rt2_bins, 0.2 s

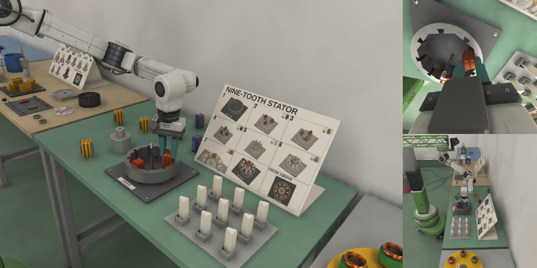R 559 -483 94, 0 0 -100, 45 -89 0, 28. Base. Camera -59 -1098 616, 70 55 -46, 64 -77 5

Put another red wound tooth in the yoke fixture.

0 128 128 118 128 128 128 142 128 128 128
